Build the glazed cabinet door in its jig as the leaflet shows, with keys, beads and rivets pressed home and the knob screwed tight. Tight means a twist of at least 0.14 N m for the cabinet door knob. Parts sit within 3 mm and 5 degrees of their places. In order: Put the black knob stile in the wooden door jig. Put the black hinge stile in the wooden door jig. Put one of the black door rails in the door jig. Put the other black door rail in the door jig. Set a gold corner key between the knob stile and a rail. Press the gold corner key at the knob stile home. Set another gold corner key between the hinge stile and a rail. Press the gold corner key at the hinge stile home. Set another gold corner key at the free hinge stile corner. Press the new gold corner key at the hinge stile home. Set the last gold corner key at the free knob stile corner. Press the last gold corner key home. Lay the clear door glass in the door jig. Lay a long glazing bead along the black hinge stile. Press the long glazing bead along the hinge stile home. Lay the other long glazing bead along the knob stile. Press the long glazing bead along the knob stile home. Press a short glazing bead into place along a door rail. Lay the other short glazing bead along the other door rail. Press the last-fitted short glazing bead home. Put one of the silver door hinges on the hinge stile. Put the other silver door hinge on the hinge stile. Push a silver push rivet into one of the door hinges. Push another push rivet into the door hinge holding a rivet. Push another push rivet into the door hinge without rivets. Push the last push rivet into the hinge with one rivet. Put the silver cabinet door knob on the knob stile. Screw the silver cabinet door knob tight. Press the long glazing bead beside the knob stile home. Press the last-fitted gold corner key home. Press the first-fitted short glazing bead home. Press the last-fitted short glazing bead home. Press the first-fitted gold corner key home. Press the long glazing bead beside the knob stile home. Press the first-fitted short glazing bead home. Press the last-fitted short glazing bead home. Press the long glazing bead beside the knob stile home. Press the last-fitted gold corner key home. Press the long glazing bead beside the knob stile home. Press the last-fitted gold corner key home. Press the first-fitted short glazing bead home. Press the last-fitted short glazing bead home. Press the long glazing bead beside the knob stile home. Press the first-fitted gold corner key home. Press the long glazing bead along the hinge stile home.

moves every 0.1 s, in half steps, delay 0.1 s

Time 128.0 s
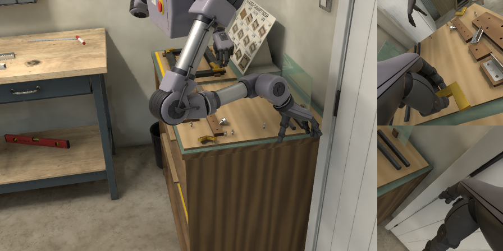C530 R579686551502600490592502539096t515488623i526605624m505606625r484606622l460602603e480636517 L528682701500600500464500593013t515467624i522440626m505440625r488457556l472460551e444618720

L514496521500488500500
L530494539498474501500
L539492555496464501500
L542492559496460501500
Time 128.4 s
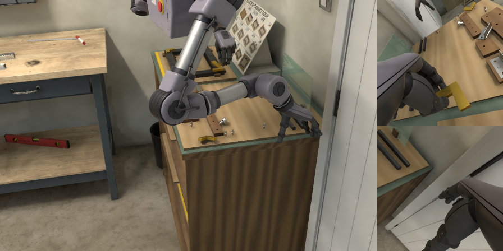C530 R579686551502600490592502539096t515488623i526605624m505606625r484606622l460602603e480636517 L532681706499600499454500589013t515467624i522440626m505440625r488457556l472460551e445616722

L541492561499460502500
L540492559498462501500
L538492560498460501500
L536492558498460501500
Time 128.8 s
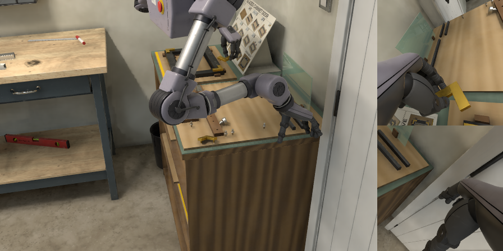C530 R579686551502600490592502539096t515488623i526605624m505606625r484606622l460602603e480636517 L540680718499600497431502573013t515467624i522440626m505440625r488457556l472460551e448614725

L531494558500460500500
L529494556499460498500
L523496556499460498500
L521496556498460499500
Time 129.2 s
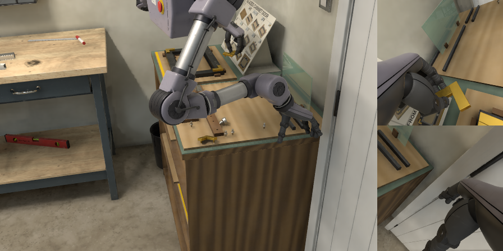C530 R579686551502600490592502539096t515488623i526605624m505606625r484606622l460602603e480636517 L547678730500600495413502550013t515467624i522440626m505440625r488457556l472460551e450613727

L516498556498460501500
L514498554500460500500
L509498554501460498500
L505500553501460498500
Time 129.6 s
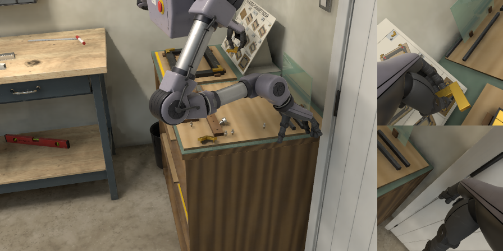C530 R579686551502600490592502539096t515488623i526605624m505606625r484606622l460602603e480636517 L550678741501600494403503524013t515467624i522440626m505440625r488457556l472460551e451612728

L501502552500460500500
L497502549500462500500
L493504548501460498500
L489504549501460498500
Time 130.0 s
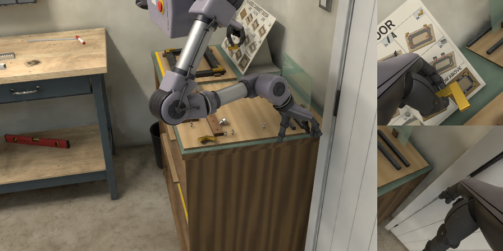C530 R579686551502600490592502539096t515488623i526605624m505606625r484606622l460602603e480636517 L550678752504600494400503496013t515467624i522440626m505440625r488457556l472460551e450611728

L485504548500460500500
L483504549500460500500
L483504549502460499500
L479508548502460499500
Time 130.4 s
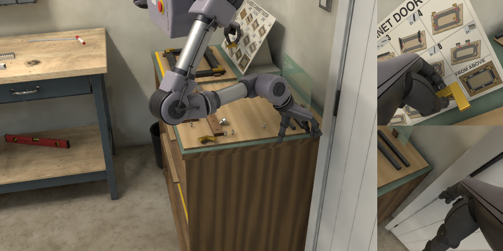C530 R579686551502600491592502539096t515488623i526605624m505606625r484606622l460602603e480636517 L548678761506600495404504471013t515467624i522440626m505440625r488457556l472460551e448610727

L476508547502460499500
L474508545502460499500t502478492m500509496
L471508544502460499500
L467508545502458499500
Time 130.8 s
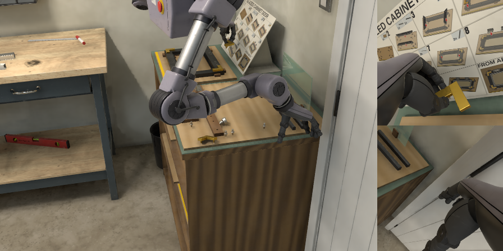C530 R579686551502600490592502539096t515488623i526605624m505606625r484606622l460602603e480636517 L542680771507600498418505443013t515467624i522440625m505440625r488457556l472460551e446611726

L465508545502460501500
L465508545502460501500
L465510545502460501500
L464510542502460501500
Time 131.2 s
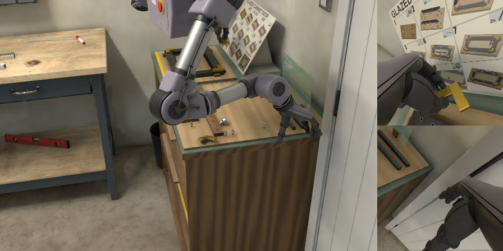C530 R579686551502600490592502539096t515488623i526605624m505606625r484606622l460602603e480636517 L535682781507600501438505422013t514467624i522440625m505440625r488457556l472460551e446612725

L462510542502460501500
L458510543502460501500
L457510544502460501500
L458510541502460501500
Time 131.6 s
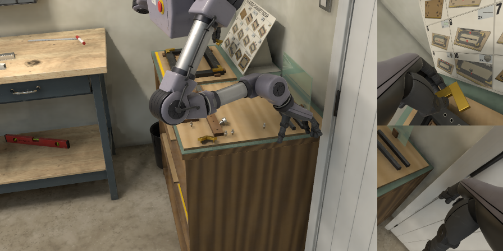C530 R579686551502600490592502539096t515488623i526605624m505606625r484606622l460602603e480636517 L528684789505600504459506409013t514467624i522440625m505440625r488457556l472460551e446615724

L457512544501460502500
L456512542501460502500
L456512542501460502500
L456512542502462501500
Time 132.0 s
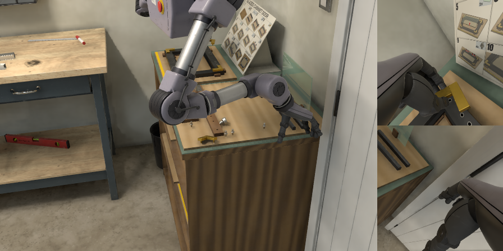C530 R579686551502600490592502539096t515488623i526605624m505606625r484606622l460602603e480636517 L518686799503600506490506401013t514467624i522440625m505440625r488457556l472460551e449618723

L458518541503464503500
L463526536501466504500
L477532521501478502500
L490530507501490502500
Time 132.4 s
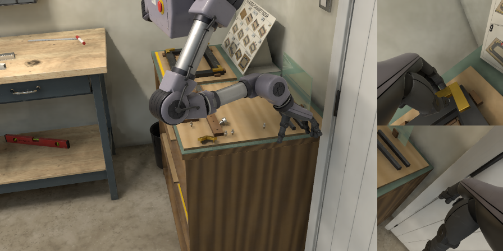C530 R579686551502600490592502539096t515488623i526605624m505606625r484606622l460602603e480636517 L510691806500600506515506401013t514467624i522440625m505440625r488457556l472460551e455623721

L496522501
hold
L502500501502500499500
L500498500
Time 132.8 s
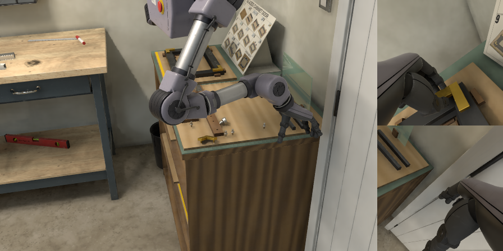C530 R579686551502600490592502539096t515488623i526605624m505606625r484606622l460602603e480636517 L509694807499600507517507402013t514467624i522440625m505440625r488457556l472460551e459627720

hold
hold
hold
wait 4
L504496499501498498500
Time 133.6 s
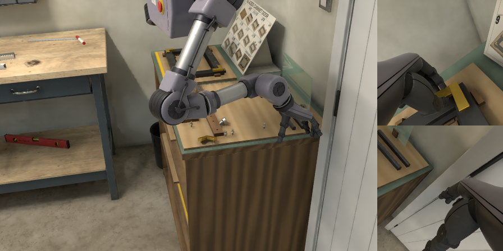C530 R579686551502600490592502539096t515488623i526605624m505606625r484606622l460602603e480636517 L509694807499600507517507402013t514467624i522440625m505440625r488457556l472460551e459627720

L505496496503496497500
Lt504478492
L499506498
L500508500
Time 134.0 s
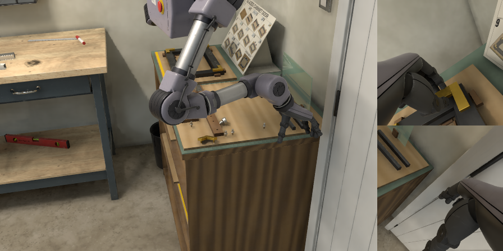C530 R579686551502600490592502539096t515488623i526605624m505606625r484606622l460602603e480636517 L509694806501600509519508402013t515467624i522440625m505440625r488457556l472460551e459627719

L500508500
L501508502
L500510500
L500508500
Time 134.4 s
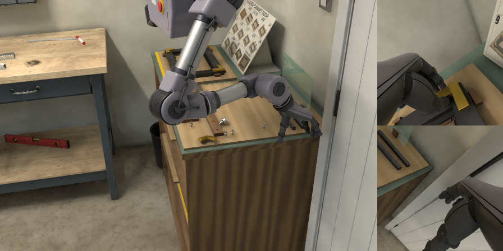C530 R579686551502600490592502539096t515488623i526605624m505606625r484606622l460602603e480636517 L509695807501600509519508402013t515467624i522440625m505439625r488457556l472460551e460628719

hold
hold
Lt503483495i499510497m500508497
Lt501494499i500503499m500503499
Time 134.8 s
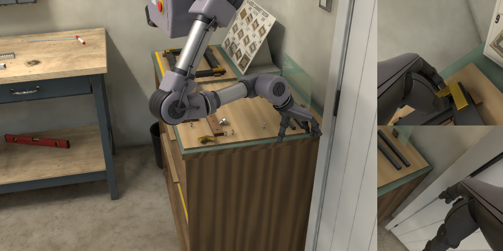C530 R579686551502600490592502539096t515488623i526605624m505606625r484606622l460602603e480636517 L509696807501600509519508402013t515467624i522440625m505439625r488457556l472460551e460629718

Lt500501500i500499500m500499500
hold
Lt500501500
Li500500499m500499500
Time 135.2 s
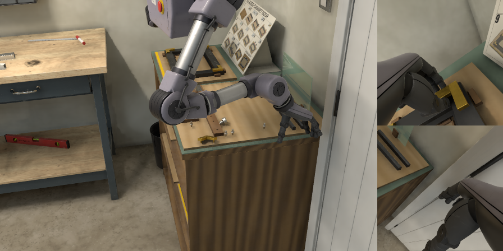C530 R579686551502600490592502539096t515488623i526605624m505606625r484606622l460602603e480636517 L509696807501600509519508402017t514469624i522438626m505437625r488457556l472460551e460629718

Lt500503500i500498500m500497500
Lt500507500i501493500m500493500r500501503l500501502
Lt501505500i501492500m500495500r500503506l500501504
Li500496500m500498500r500503507l500501504
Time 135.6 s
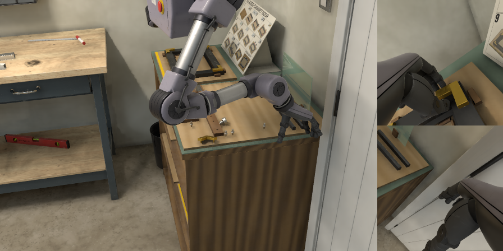C530 R579686551502600490592502539096t515488623i526605624m505606625r484606622l460602603e480636517 L509696807501600509519508402026t514474624i522433626m505432625r488458557l472460552e460629718

Lr500501506l500501504
L500498500i500501500r500500504l500501504
L500494500i500501500r500500503l500501503
L500484500l500501502
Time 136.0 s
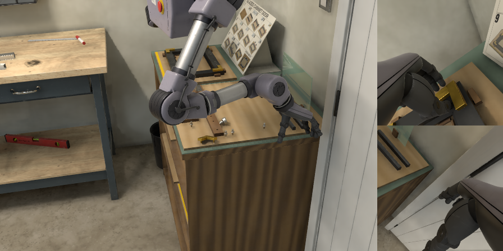C530 R579686551502600490592502539096t515488623i526605624m505606625r484606622l460602603e480636517 L509696807501600509519508402029t515475624i522431626m505432625r489460565l473462558e460629718

L500476500500492500500
L500480500501456498500
L501492502500418494500
L504500499499394490500
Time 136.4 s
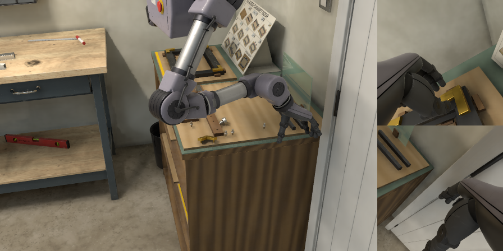C530 R579686551502600490592502539096t515488623i526605624m505606625r484606622l460602603e480636517 L509692807500600509538508408029t515475624i522431626m505432625r489460566l473462559e461628719

L506500498498396492500
L518498491489432497500
L528500483482472501500
L521506486486496502500
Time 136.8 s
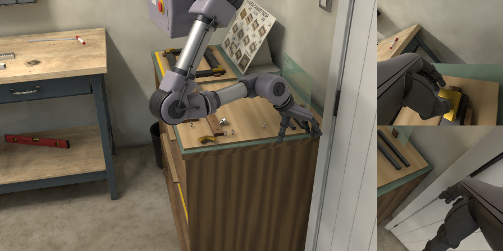C530 R579686551502600490592501539096t515488623i526605624m505606625r484606622l460602603e480636517 L512692806501600504582501443029t515475624i522431626m505432625r489460566l473462559e486631720

L508512493
L502514499498500501500
L500514500t499500500
L499514498
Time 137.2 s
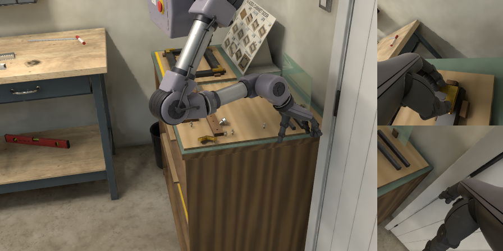C530 R579686551502600490592502539096t515488623i526605624m505606625r484606622l460602603e480636517 L513694804500600500582499443029t516475624i522431626m505432625r489460566l473462559e492630720

L499518496
L501518496m500498501
L500518494
Lt500498500
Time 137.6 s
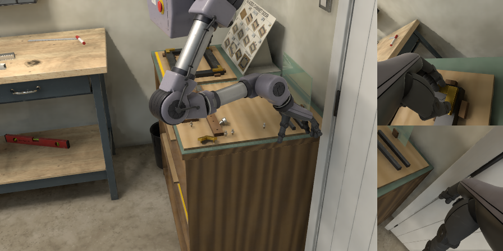C530 R579686551502600490592502539096t515488623i526605624m505606625r484606622l460602603e480636517 L513695805500600500583500444029t514476624i522432625m505433625r489460566l473462559e494629720

hold
Lt501497500
hold
L499516496
L499518496
L498522494t502497500
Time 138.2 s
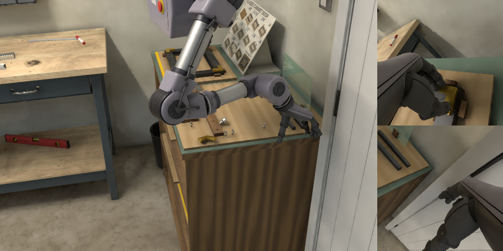C530 R579686551502600491592502539096t515488623i526605624m505606625r484606622l460602603e480636517 L514695805501600500583499444029t514476624i522432625m505432625r489460566l473462559e494630720

L500524494t503496500
L500526492i500499500
hold
hold
L499510490t505498500i500496500m500496501
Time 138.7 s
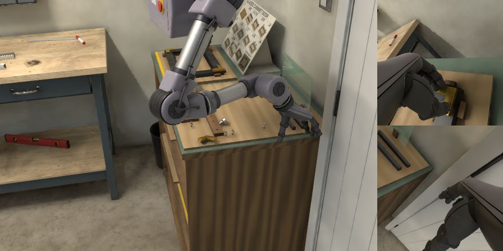C530 R579686552502600491592502539096t515488623i526605624m505606625r484606622l460602603e480636517 L514695805501600500582499443029t513476624i522432625m505432625r489460566l473462559e494629720

L497492490
L498474492
L498460501t500501500
L501462504t498502500i500501501m500501500
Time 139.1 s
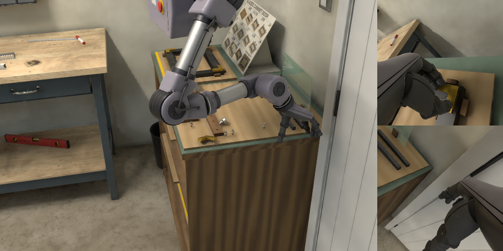C530 R579686551502600490592502539096t515488623i526605624m505606625r484606622l460602603e480637517 L513693804501600499582499443031t517474625i523429625m505428626r489460566l473462559e491630720

L500474500i500501500m500501499
hold
Lt499501500m500501500
hold
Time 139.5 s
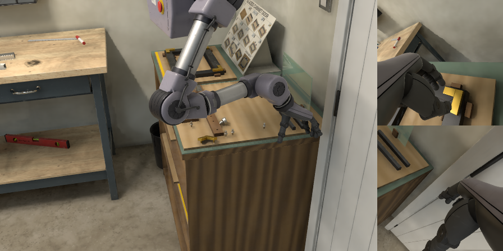C530 R579686551502600490592502539096t515488623i526605624m505606625r484606622l460602603e480636517 L514687804500600500582499443032t516476625i523429625m505429625r489460566l473462559e488629721

hold
B498498500
B492492500
B483484500
B474476500
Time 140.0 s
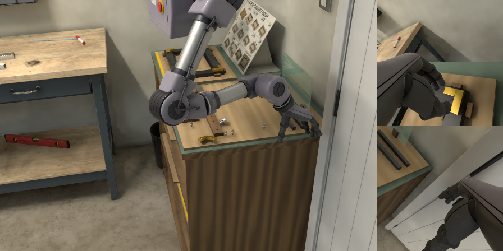C530 R579686550502600491592501539096t515488623i526605624m505606625r484606622l460602603e479636516 L513687803501600500582499443032t515476625i523429625m505430626r489460566l473462559e488629720

B466468500
B459462500
L499500498 B454457500
B450454500
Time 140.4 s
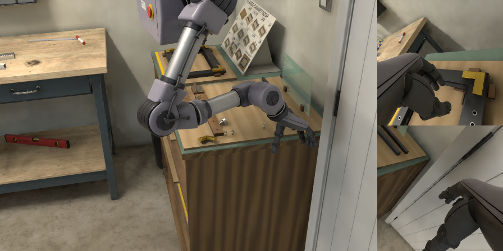C530 R571686534502600490592502539096t515488623i526605624m505606625r484606622l460602603e472636500 L505687787500600500582499443032t515476625i523429625m505430626r489460566l473462559e480629704

B450454500
B449453500
B452455500
B456459500
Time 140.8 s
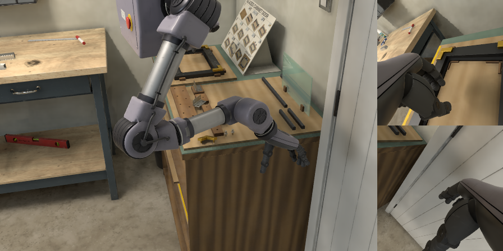C530 R558686509502600490592502539096t515488623i526605624m505606625r484606622l460602603e459636475 L492687762500600500582499443032t515476625i523429625m505430626r489460566l473462559e467629679

B461463500
B467469500
B475477500
B483484500
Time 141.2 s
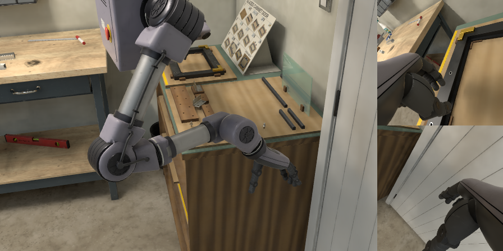C530 R547686488502599490592502539096t515488623i526605624m505606625r484606622l460602603e449636455 L482687741500600499582499443032t515476625i523429625m505430626r489460566l473462559e457629659

hold
L501500502
hold
hold
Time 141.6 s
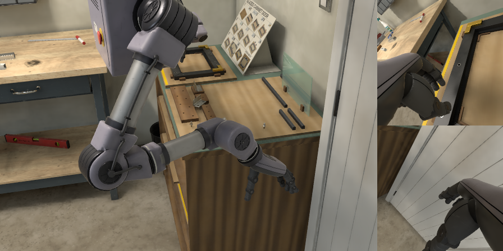C530 R545686483502600490592502539096t515488623i526605624m505606625r484606622l460602603e446636449 L479687736501600500582499443032t515476625i523429625m505430626r489460566l473462559e454629653

hold
hold
hold
hold
